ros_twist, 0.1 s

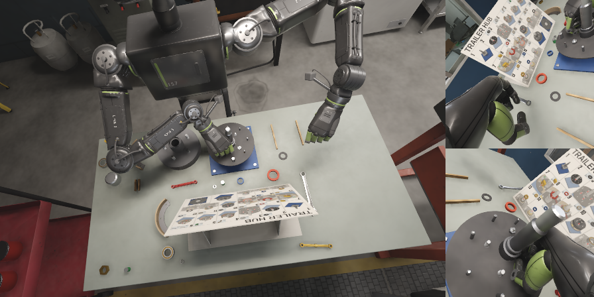R 268 92 919, -2 7 -100, 83 56 2, 3, tips 18 33 105, 19 58 107, 7 43 73, -10 41 65, -21 40 59. L 318 403 1015, 1 1 -100, -76 65 0, 8, tips 18 -30 106, 18 -63 108, 7 -43 74, -10 -40 66, -22 -39 60. Base. Camera 646 126 1761, -41 -5 -91, 13 98 -11

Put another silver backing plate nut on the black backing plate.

right_twist: {linear: {x: 0.003, y: -0.003, z: 0.026}, angular: {x: 0.00, y: 0.00, z: 0.00}}
right_gripper: {position: 0.000}
right_thumb: {thumb_x: 0.000, thumb_y: 0.000, thumb_z: 0.000}
right_index: {index_x: 0.000, index_y: 0.000, index_z: 0.000}
right_middle: {middle_x: 0.000, middle_y: 0.000, middle_z: -0.016}
right_ring: {ring_x: 0.000, ring_y: 0.000, ring_z: -0.013}
right_little: {little_x: 0.000, little_y: 0.000, little_z: 0.000}
left_twist: {linear: {x: 0.000, y: 0.000, z: 0.000}, angular: {x: 0.00, y: 0.00, z: 0.00}}
left_gripper: {position: 0.007}
left_thumb: {thumb_x: 0.000, thumb_y: 0.000, thumb_z: 0.000}
left_index: {index_x: 0.000, index_y: 0.000, index_z: 0.000}
left_middle: {middle_x: 0.000, middle_y: 0.000, middle_z: 0.000}
left_ring: {ring_x: 0.000, ring_y: 0.000, ring_z: 0.000}
left_little: {little_x: 0.000, little_y: 0.000, little_z: 0.000}
cmd_vel: {linear: {x: 0.000, y: 0.000}, angular: {z: 0.00}}
